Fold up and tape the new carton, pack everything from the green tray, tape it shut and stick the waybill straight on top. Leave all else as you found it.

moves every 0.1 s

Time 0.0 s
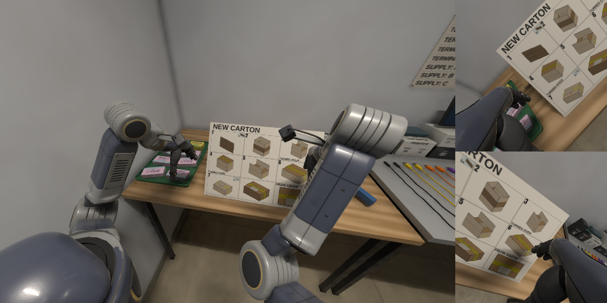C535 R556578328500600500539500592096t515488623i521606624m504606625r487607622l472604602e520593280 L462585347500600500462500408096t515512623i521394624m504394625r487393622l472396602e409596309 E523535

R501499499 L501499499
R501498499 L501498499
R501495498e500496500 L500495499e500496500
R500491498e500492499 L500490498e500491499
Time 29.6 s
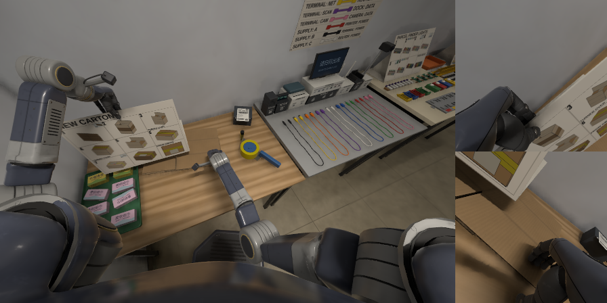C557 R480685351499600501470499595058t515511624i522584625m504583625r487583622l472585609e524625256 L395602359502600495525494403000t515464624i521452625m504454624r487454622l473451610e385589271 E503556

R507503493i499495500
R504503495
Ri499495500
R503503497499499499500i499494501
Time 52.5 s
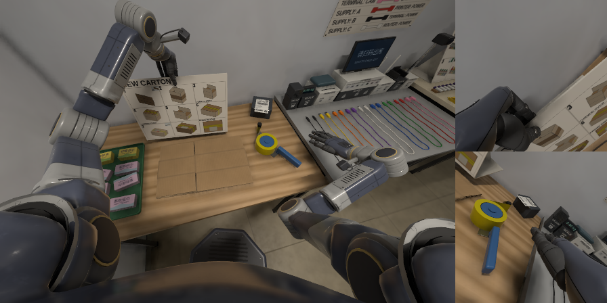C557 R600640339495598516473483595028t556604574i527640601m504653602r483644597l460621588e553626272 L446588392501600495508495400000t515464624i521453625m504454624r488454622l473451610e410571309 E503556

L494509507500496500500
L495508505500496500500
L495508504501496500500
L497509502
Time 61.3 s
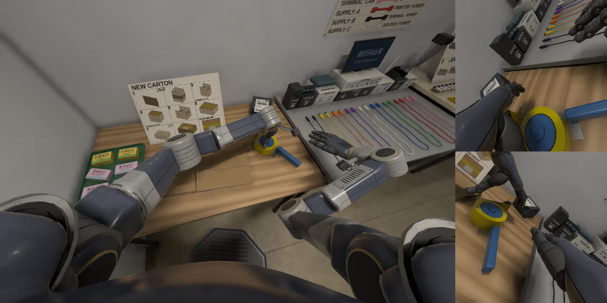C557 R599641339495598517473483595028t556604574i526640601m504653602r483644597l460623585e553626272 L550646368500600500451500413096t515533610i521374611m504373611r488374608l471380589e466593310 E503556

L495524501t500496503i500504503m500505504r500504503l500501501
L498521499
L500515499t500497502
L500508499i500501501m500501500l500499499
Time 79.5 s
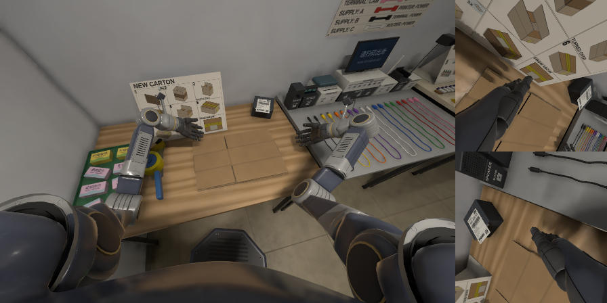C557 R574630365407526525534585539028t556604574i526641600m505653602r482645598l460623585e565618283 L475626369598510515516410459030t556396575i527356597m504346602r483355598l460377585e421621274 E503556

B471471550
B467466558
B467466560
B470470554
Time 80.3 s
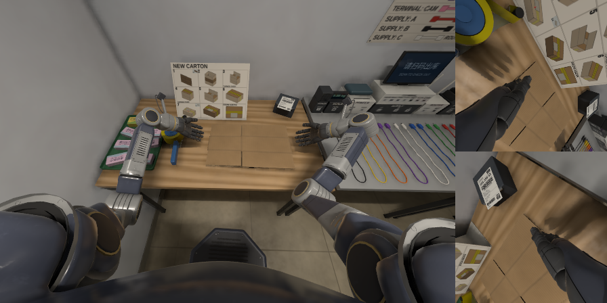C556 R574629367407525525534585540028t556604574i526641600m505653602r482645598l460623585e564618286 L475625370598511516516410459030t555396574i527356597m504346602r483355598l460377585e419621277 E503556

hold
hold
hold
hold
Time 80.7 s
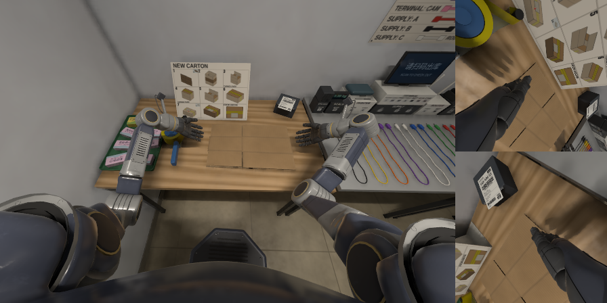C557 R574629366407525525534585539028t556604574i526641600m505653602r482645598l460623585e565618284 L475625369598510516516410459030t555396574i527356597m504346602r483355598l460377585e420621275 E503556

hold
Ri500499500
hold
hold
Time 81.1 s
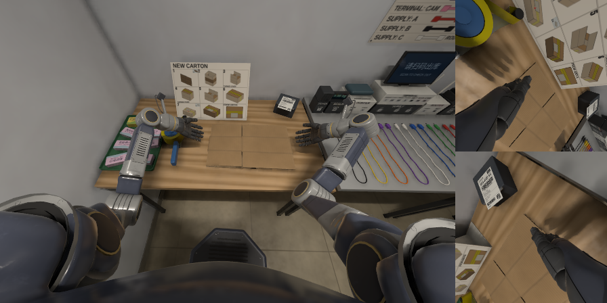C557 R574629366407525525534585539027t556604574i526638603m505653602r482645598l460623585e565618284 L475625369598510516516410459030t555396574i527356597m504346602r483355598l460377585e420621275 E503556

R502509498i501505494 L503514497
R504519498 L506528496
R503524498 L505530497
R501523499 L501524499
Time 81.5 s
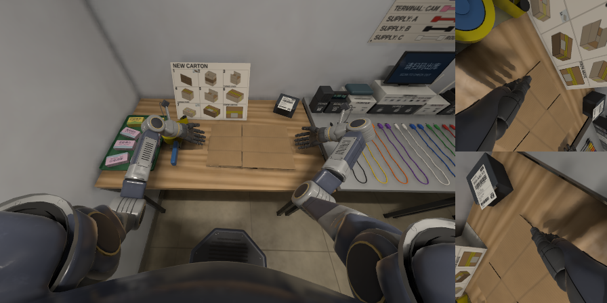C557 R575636366407525525534585540028t556604574i527640601m505653602r482645598l460623585e565619283 L476635369598510515516410459030t555396574i527356597m504346602r483355598l460377585e423624273 E503556

R500517499i500503496 L500517499
R498509499 L501509499
R494505499 L506505498
R489503500 L512504499
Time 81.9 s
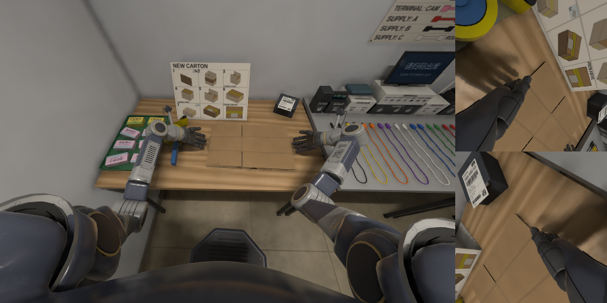C557 R574642366407525525534585540028t556604574i526641601m505653602r483645598l460623585e564620281 L478640369598510516516410459030t555396574i527356597m504346602r483355598l460377585e425625272 E503556

R485502500 L515502499
R483502500 L515502498
R483500500500499499500r498500500 L515501498500500500500r498500499
R482498500500499498500r497497503 L515502498m500502502
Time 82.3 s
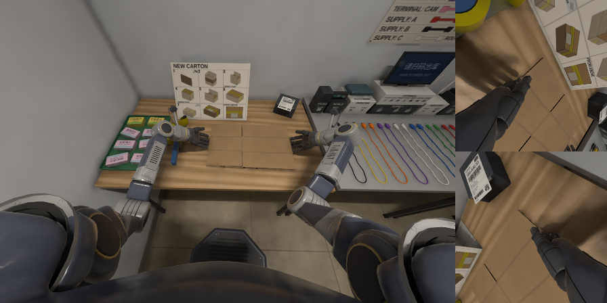C556 R569642367408529526537584540030t556604574i526641601m505657597r484649592l460623585e561622280 L482640370598513517519411459031t555396574i527356597m505344598r484352594l460377585e426625273 E503556

R481493500500499498500m499497504r497496505 L515503498m500503504r497503503
R479490500500498498500m499493509r497496506 L517503497r497502503
R477489500499498498500m500491511r497493509 L519504497m499504505r496503504
R474490501499498498500m500490514 L521504496m499505507r496505506e502500501
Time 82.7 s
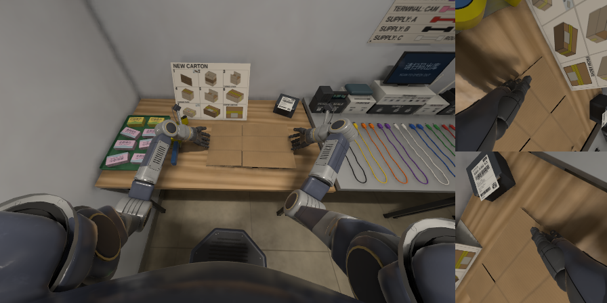C556 R565639367412538528546580539032t556604574i526641601m504662590r482654585l460623585e558623279 L485640370597517519523412459032t555396574i527356597m505341594r484349589l460377585e426625274 E503556

R471492501500497498500m501488516r498489514 L524505495m499509511r496507509
R469493502500497500500m501486519r498489515 L526505495m498512514r495509512
R471495502m501481524r499486519 L526505495m498511514r495512516
R474497501m501479527r499483523 L525506495r495514519
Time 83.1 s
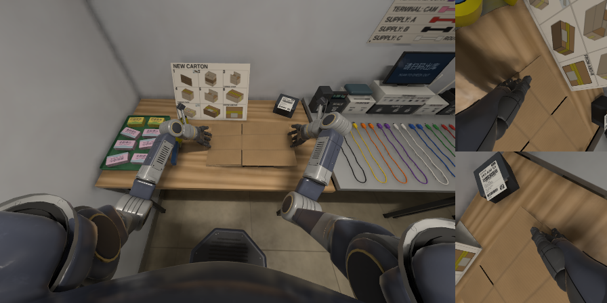C556 R560635367417547529555574538034t556604574i526641601m504665585r482656579l460623585e555624278 L488640371596521521528413459033t555396574i527356597m506339591r483344581l460377585e426624275 E503556

R476499501499495508500m501476529r499481525 Lm497512515r495516522
Rm501474531r499479527 Lm498513517r495519524
Rm501472532r499478528 Lm497515518r494519525
Rm501471532r499476529 Lm497516520r494522528
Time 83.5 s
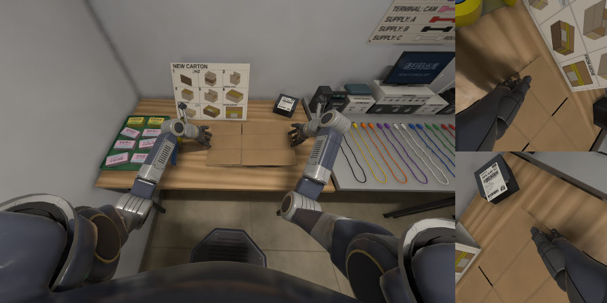C556 R560635367418549529557573537033t556604574i526641600m504664587r482655582l460623585e555624278 L489640371595523521530414459034t555396574i527356597m505338591r483344581l460377585e426624276 E503556

Rm501469533r499474530 L520506493m497517520r494523528
R472503501m501468533r499473530 L524506493m498518521r495525529
R468503501m501467533r499472530 L529506492m498519521r495526529
R468503500m501465534r499470531 Lm498520522r495527530
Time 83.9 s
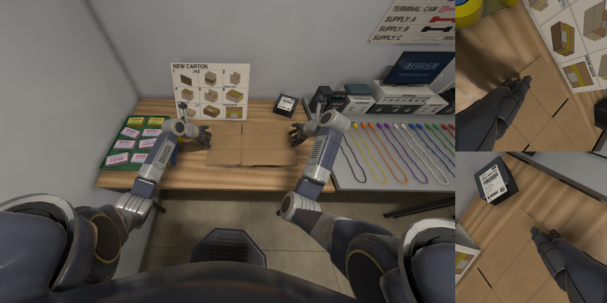C556 R560634368419551530559572537033t556604574i526641600m504663589r482654583l460623585e555624278 L489640372594525522532414460033t555396574i527356597m504339591r482345582l460377585e426624277 E503556

Rm501463534 Lm498522524r495529532
Rm501462535r498469531 Lm498524525r495532533
Rr498469531 Lm499525526r495533534
Rm500464534r498469531 Lm499526527
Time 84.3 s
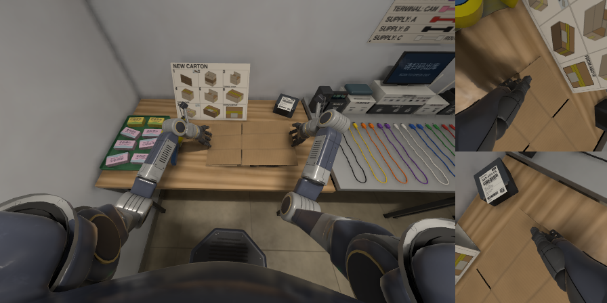C556 R560634367420552531560571536032t556604574i526641600m505662590r482654585l460623585e555624278 L489640371594525522532414460033t555396574i527356597m504339591r482345583l460377585e426624276 E503556

Rr498468531 Lm499529528
Rm500465531 Lm499530529r493531530
hold
R471508501 Lr493531529
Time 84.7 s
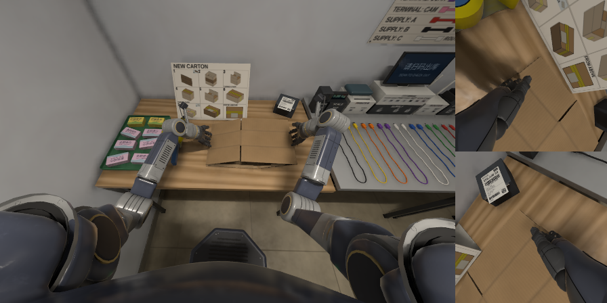C556 R560633367420552531561571537031t556604574i526641600m505660593r482652588l460623586e555624278 L489640372594525522532414459033t555396574i527356597m504339592r483347587l460377585e426624277 E503556

R468504501499493512500r497470528 L525506491m499530529
R464499501499493507500 L521505492r492531529
R471494500498493503500 L509504493m499530528
R484491500498493502500m500466530 L494504493m499531527r492530527
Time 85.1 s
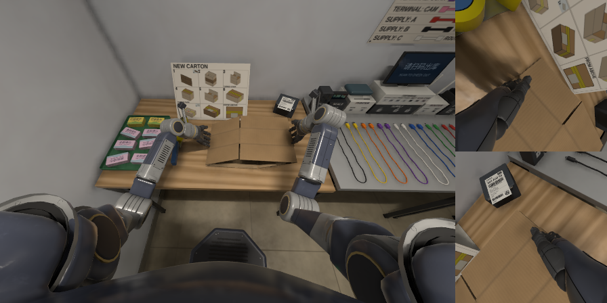C556 R557630367426560530567565536030t556604574i526641600m505656598r482648593l461622586e554623279 L486641371595524521531414459030t555396574i527356597m503345600r482353594l460377585e426624276 E503556

R484489500498494502500m500469525r498470524l499501498 L492503493m500531524r493531524
R475487499499495501500m500474519r498474519l500500499 L497501493r494526518
R466487496500495500500m500479514r498478515 L502499493m502525516r496524515
R460489494502495500500m499481512r498480513 L505498494m503520513r496520512
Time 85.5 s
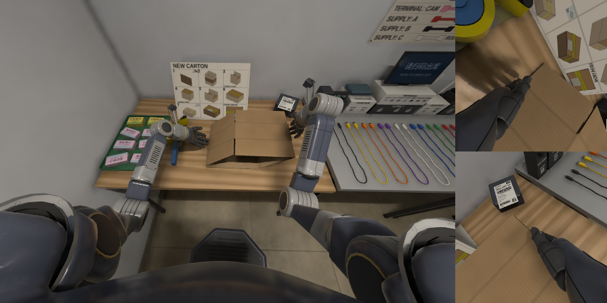C557 R553622367434569529574555539023t556604574i526641600m506642612r483635607l460623585e553621281 L479641370597518518524412459023t555396574i527356597m501359613r480368609l460377585e425625272 E503556

R455490494503495503500m498487509 L505498495499504489500m504517511r497516509
R451491494502495506500m496490507r499484510l500500501 L503499496498506486500m504514509r496512507
R455488497504496506500m498502499r500501499 L492500499498506485500m502488492r499500500
R454488497505497504500i500500499m499507496r499507496 L485499499499507484500m501482488r499495497
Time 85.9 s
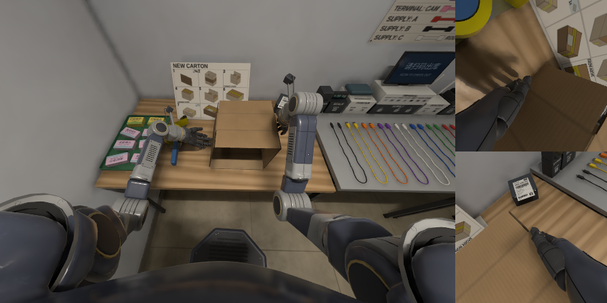C557 R534617365432568529572553546018t556604574i526641600m504632620r480621616l460623585e548622280 L478641369599505512510409459017t555396574i527356597m505371621r477380617l461377585e424624273 E503556

R452493497505498502500m499509494r499509495 L484499499499507485500m500482486r501493496
R451498497505498501500i500500499m499508494r500507495 L485499499499506486500m499488490r501492495
R452504498505498501500i501504495m500506495r501506495 L487500499499505488500m499491492r502492494
R453510498505498501500m501509492r502506495 L487500500499505489500m499494494r503492494
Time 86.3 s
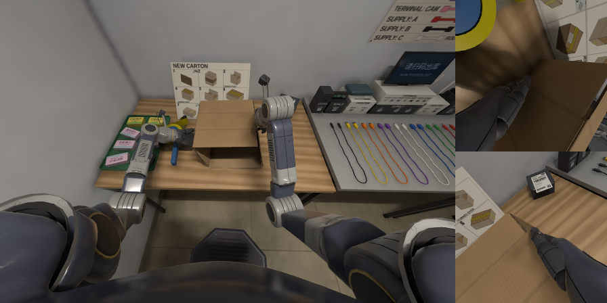C557 R513616364431565532570549552022t556604574i526639603m503643612r479634608l460623585e543623277 L471640369599485503487409460028t555396574i527356597m505349605r478370611l461377585e423622277 E503556

R459514498504498501500m501509492r502506496 L488501501499505490500r504493494
R466516498504498501500m501508492r503506495 L489501501500504491500m500499499r502488490
R474517498504498501500i500503496r503504496 L492501500500503493500m500500499r503489490
R481516497504499501500r503502497 L494500500500503494500m500499498r502492492
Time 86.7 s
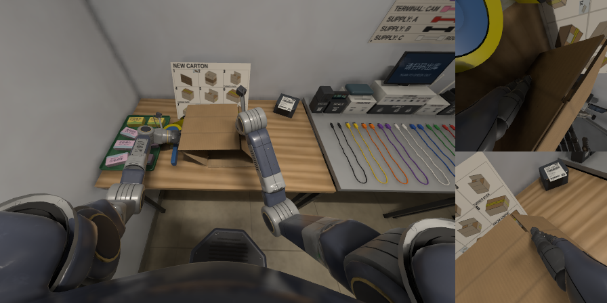C557 R497623363430563533568547556028t556604574i527640601m504653603r482644599l460623585e540625272 L466640369596471497472412462029t555396574i527356597m505348604r481358601l461377585e422618283 E503556

R488512497503499500500r502502497 L497500499500502496500i499503503m500499498r502498498
R494507498502499500500r501502498 L499500499i499503503m500499498r501498498
R511496496505499503500 L506498498500498504500t500500501i499502502m500499499r500498497
R532484493509498506500 L515496497501495511500i500499499r499497496e498511481
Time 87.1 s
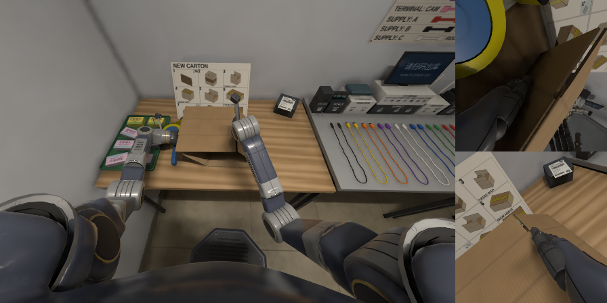C557 R496625362428560536567544560028t556604574i526640601m504653602r484647595l460623585e542627268 L466640369595470497471412463029t555396574i526357597m505347602r483357600l461377585e422617283 E503556

R542482490512496507500r499499501 L520495495501493516500i500500499r499497496
R541487490513496507500r498500500 L521495495501493517500i500500499r499497496
R538494492512497509500r499500500 L522498492508492519500
R537499495511498512500r499499501 L524501487517490524500r499499498
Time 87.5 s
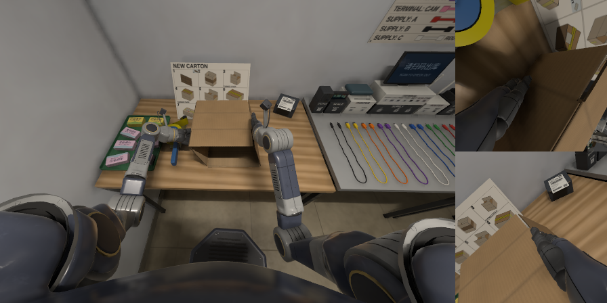C557 R512619359420544541558540571028t556604574i526640601m504653602r482647596l460623585e549632255 L474640368600496507500410456029t555396574i526357596m505347602r483355597l461377585e423624273 E503556

R533502496511499514500r500499500 L526502485522490526500r499499498
R527504497511499515500 L527502486524490526500r499499499
R517512497513499511500r500499500 L521499488525491519500i500500501r500501502
R507519497516500504500 L511496490526494508500
